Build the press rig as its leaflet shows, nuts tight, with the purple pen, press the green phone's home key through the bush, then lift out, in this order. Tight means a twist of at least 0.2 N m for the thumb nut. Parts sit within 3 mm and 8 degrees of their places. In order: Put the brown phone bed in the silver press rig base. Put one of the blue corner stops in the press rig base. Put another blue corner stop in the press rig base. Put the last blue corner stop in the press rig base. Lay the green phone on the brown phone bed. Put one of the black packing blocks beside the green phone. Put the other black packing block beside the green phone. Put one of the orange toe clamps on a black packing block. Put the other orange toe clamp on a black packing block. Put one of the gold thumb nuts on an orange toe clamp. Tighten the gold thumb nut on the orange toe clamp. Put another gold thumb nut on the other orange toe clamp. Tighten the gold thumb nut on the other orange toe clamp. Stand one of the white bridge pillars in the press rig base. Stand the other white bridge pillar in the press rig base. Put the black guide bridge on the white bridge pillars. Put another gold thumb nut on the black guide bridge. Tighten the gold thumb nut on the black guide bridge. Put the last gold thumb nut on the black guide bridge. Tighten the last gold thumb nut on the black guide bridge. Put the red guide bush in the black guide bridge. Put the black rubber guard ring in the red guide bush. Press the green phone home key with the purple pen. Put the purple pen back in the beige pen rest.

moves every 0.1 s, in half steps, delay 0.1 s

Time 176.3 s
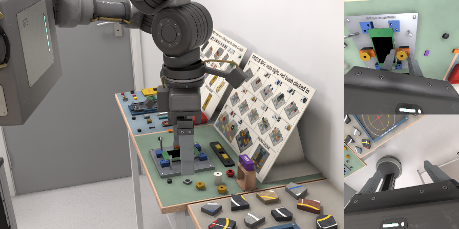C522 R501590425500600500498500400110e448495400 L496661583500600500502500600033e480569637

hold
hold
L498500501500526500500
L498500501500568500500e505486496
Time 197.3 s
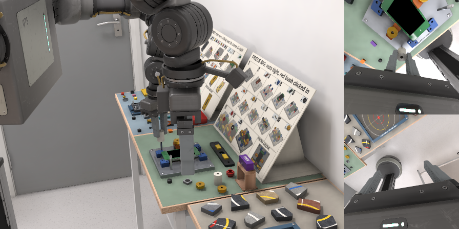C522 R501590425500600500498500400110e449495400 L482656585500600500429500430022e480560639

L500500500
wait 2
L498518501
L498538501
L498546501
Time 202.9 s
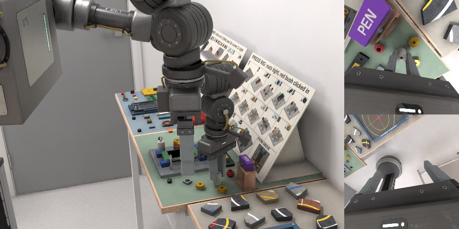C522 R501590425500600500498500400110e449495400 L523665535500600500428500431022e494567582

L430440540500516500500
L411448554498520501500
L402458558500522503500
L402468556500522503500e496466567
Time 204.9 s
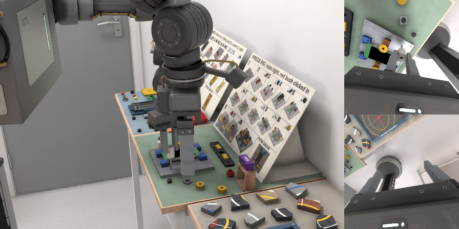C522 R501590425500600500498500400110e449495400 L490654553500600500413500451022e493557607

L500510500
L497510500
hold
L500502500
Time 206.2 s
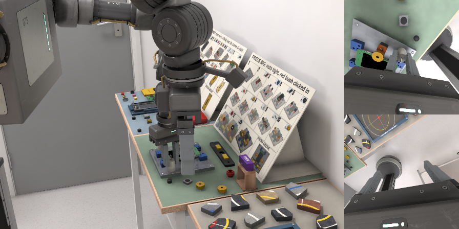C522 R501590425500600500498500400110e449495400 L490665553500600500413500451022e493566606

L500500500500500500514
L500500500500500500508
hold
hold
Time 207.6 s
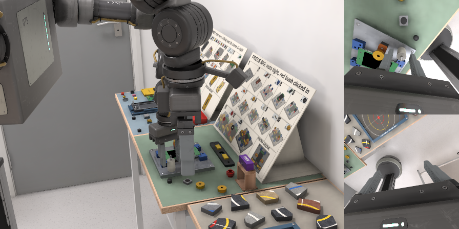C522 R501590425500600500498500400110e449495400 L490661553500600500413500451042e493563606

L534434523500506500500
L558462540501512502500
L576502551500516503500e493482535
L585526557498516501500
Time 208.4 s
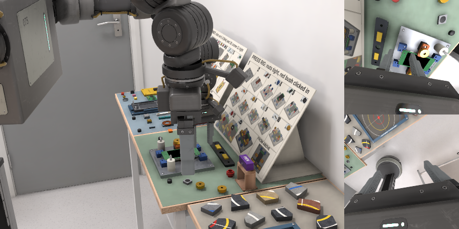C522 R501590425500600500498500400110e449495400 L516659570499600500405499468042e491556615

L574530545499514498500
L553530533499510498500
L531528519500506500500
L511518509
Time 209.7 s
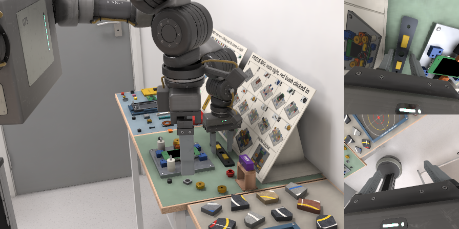C522 R501590425500600500498500400110e449495400 L531671579500600500403500478042e492565610

L500506500
hold
L500500500500500500460
L500498500500500500460
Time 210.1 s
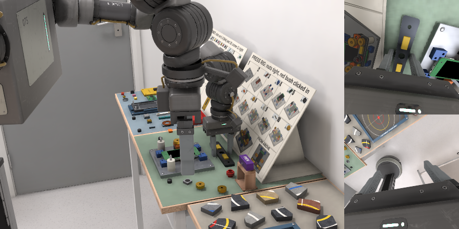C522 R501590425500600500498500400110e449495400 L531672579500600500402500478042e492566609

L500498500500500500460
L500500500500500500463
hold
hold
L497488500
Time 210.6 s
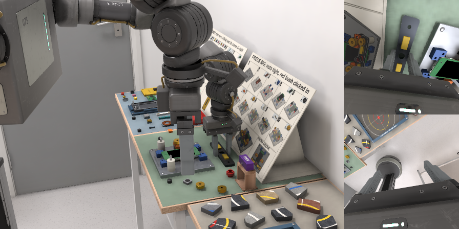C522 R501590425500600500498500400110e449495400 L531672579500600500402500478031e492566609

L492468499
L474450494
L442444488498498501500
L416448482
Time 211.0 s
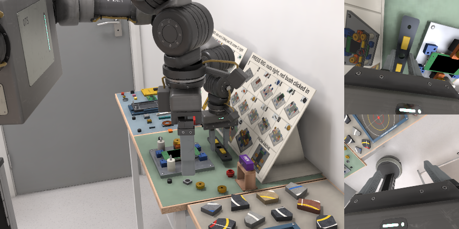C522 R501590425500600500498500400110e449495400 L527666578500600500403500478031e492562612

L399456479500498500500
L395468477e493478527
L392472477e494482522
L398476478500498503500e497490510
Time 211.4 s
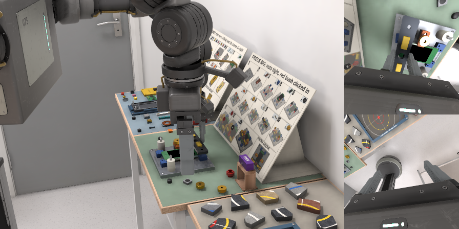C522 R501590425500600500498500400110e449495400 L507657573501600500403501477031e489556621

L400478478e500492500
L417488481
L439504487
L465510493
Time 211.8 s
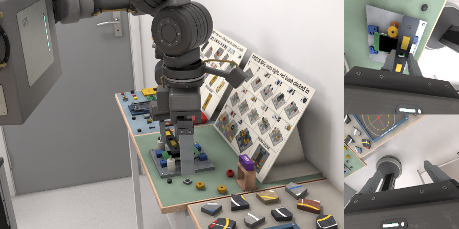C522 R501590425500600500498500400110e449495400 L489654569500600500403500476031e489554622

hold
L497502500
hold
L499500498
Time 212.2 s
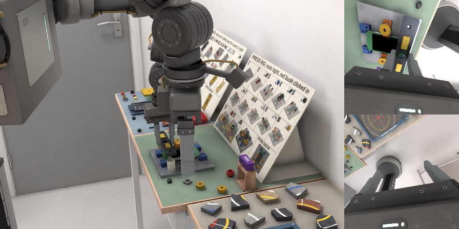C522 R501590425500600500498500400110e449495400 L486655569500600500403499476031e489556621

hold
hold
L501500502
L501502502
L501506502
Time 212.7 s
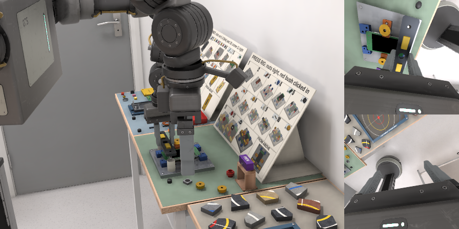C522 R501590425500600500498500400110e449495400 L486656569500600500403500476031e490556621

L501510502
L500512500
L498512501
L500510500
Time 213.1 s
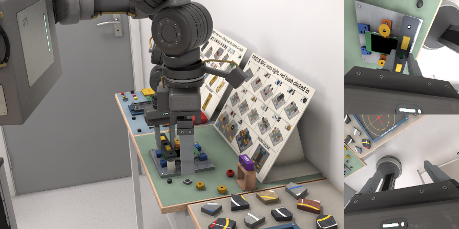C522 R501590425500600500498500400110e449495400 L486658569500600500403499476031e489557621

L500510500
L500512500
L498512501
L500508500
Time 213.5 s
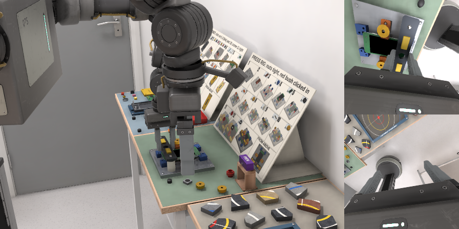C522 R501590425500600500498500400110e449495400 L486660569500600500403499476031e489559621

L500504500
hold
hold
L500500500
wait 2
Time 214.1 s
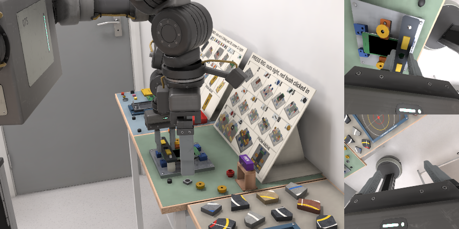C522 R501590425500600500498500400110e449495400 L486661569500600500403500476031e489560621

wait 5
L500500500500500500515
L500500500500500500507
hold
hold
hold
hold
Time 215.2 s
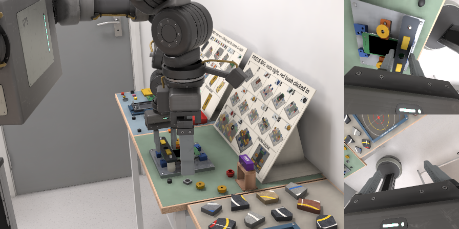C522 R501590425500600500498500400110e449495400 L486661569500600500403500476038e489560621

L500496500500500500497
L502480499
L509464491499496498500
L525462470499484498500
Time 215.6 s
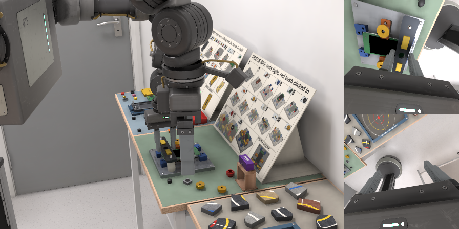C522 R501590425500600500498500400110e449495400 L487658569500600500403500475035e490557621

L543472447500474500500
L555492433501466502500
L559510428500464500500
L560520425500464500500
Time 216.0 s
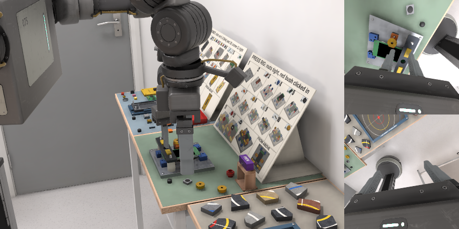C522 R501590425500600500498500400110e449495400 L494654560500600500408500461035e492555613

L559520428500464500500
L561520427500464500500
L561518427499464498500
L564518424500464497500
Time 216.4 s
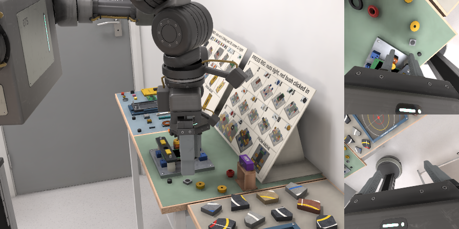C522 R501590425500600500498500400110e449495400 L507658545499600500421499439035e495560597

L563520427500462497500
L561520431499464498500
L554522441499470498500
L538526458500478497500
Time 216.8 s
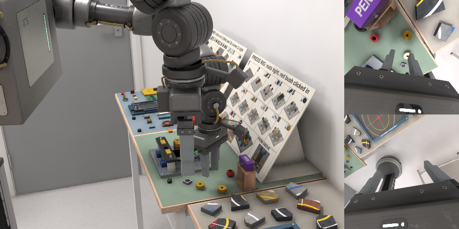C522 R501590425500600500498500400110e449495400 L519662531499600500440499420035e494565579

L522526476500488497500
L509516491
L504506499
L501502502500500500500
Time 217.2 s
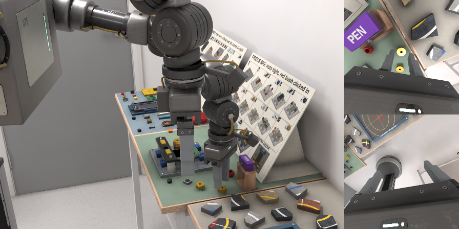C522 R501590424500600500498500400110e449495400 L525666524500600500448500414035e491570567

hold
hold
hold
L500508500
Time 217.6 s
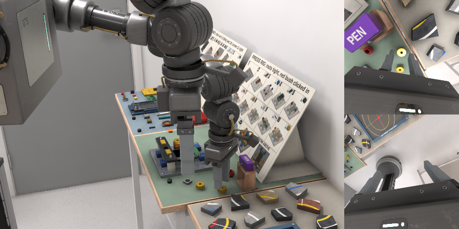C522 R501590425500600500498500400110e449495400 L525667524500600500448500414035e491570567

L498518501
L498522501
L501518502
hold
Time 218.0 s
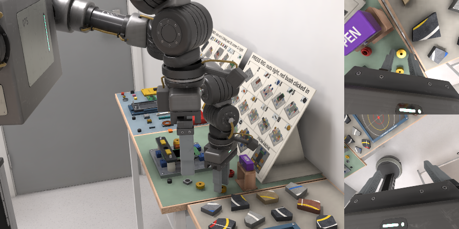C522 R501590425500600500498500400110e449495400 L525670524500600500448500414035e490572566

L499504498
hold
L498500501500498500465
hold
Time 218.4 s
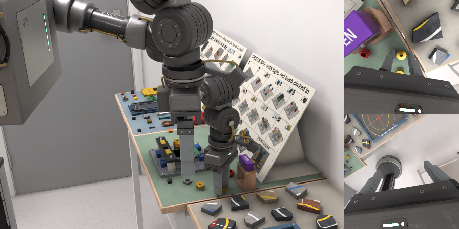C522 R501590425500600500498500400110e449495400 L525671524500600500448500414035e490573565

L500500500500500500500
hold
hold
hold
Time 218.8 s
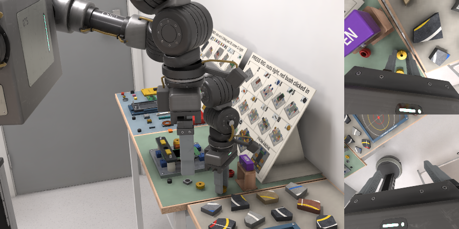C522 R501590425500600500498500400110e449495400 L525671524500600500449500414024e490573565

L498486504
L496464508500496500500
L485450528500488500500
L465450555500474500500
L449460576500464500500
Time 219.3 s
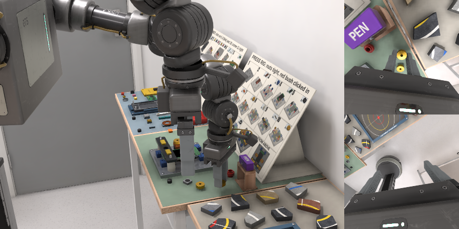C522 R501590424500600500498500400110e449495400 L524665526500600500452500412024e492569571

L445470581498460501500e510484616
L444480582498460501500e505478600
L441486582501460502500e497480596
L440486580501460502500e493486589
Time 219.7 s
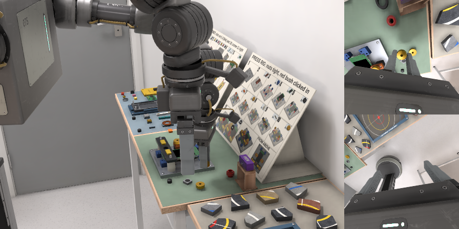C522 R501590425500600500498500400110e448495400 L513659542501600499476499403024e494565594

L440486580501458502500e489482587
L437488584500458503500e486474587
L436486586500460503500
L437486584500460503500
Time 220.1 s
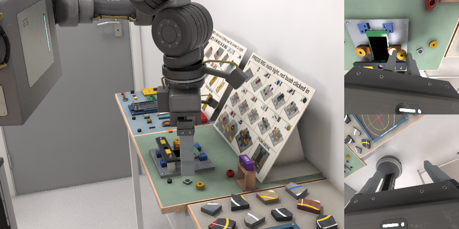C522 R501590425500600500498500400110e448495400 L500655560501600499508499400024e491560616

L440484585501458502500
L444484582501460502500e468480579
L447486580501462502500e468470572
L456494566500468500500e470478558
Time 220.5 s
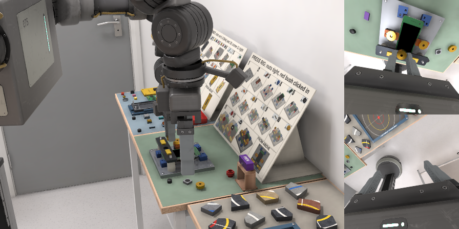C522 R501590425500600500498500400110e448495400 L489653575501600500532499405024e486558630

L469510547500478500500
L483514527501486502500
L494510512
L498502501
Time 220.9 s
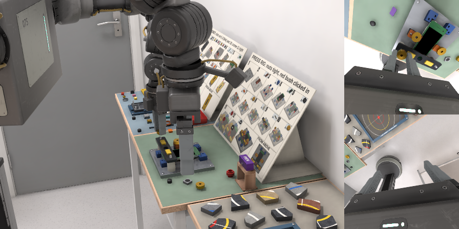C522 R501590425500600500498500400110e448495400 L482653585500600500548500412024e481557639

hold
hold
L500500500
L500502500
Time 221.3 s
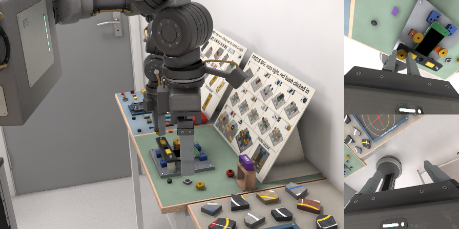C522 R501590425500600500498500400110e448495400 L482654585500600500549500413024e481557639

L502506499
L502510499
L502512499
L499512498
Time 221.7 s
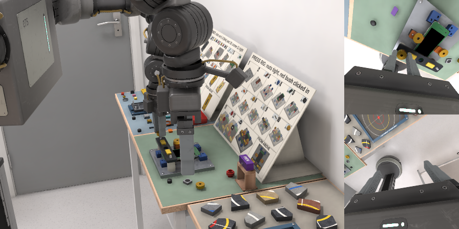C522 R501590425500600500498500400110e448495400 L482655585500600500549500413024e481558639

L499510498
hold
L500500500
hold
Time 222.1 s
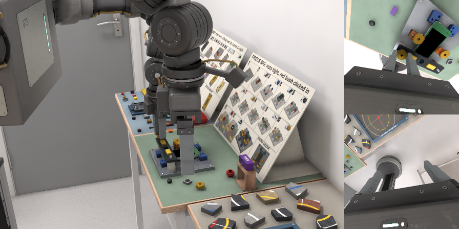C522 R501590425500600500498500400110e448495401 L482656585500600500549500413024e481559638

hold
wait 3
L500500500499546498500
L500500500499592498500
L500498500500616500500
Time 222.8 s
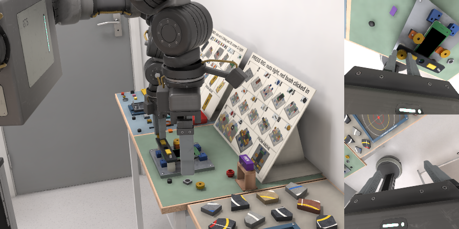C522 R501590425500600500498500400110e448495400 L482656585500600500540500408024e481559638

L502498499500614500500e503490498
L502498499500616500500
L500498497500618500500
L500498497500616500500e503490498
